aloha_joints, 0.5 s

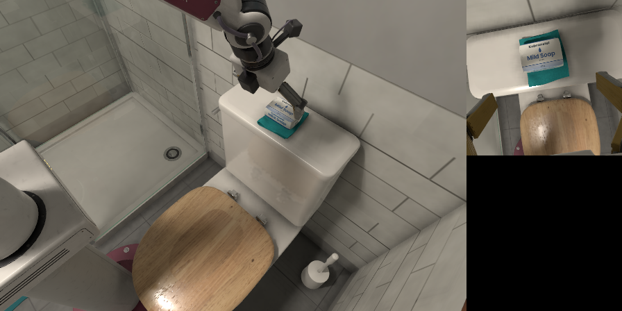R joints 23 31 96 19 32 -40, 619 -200 129, 41 1 -91, 4 -100 1, 144. Camera 206 -472 592, 41 40 -82, 69 -72 -1
[0.396, 0.545, 1.681, 0.330, 0.551, -0.691, 1.00]

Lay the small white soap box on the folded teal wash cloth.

[0.399, 0.543, 1.681, 0.326, 0.559, -0.689, 1.00]
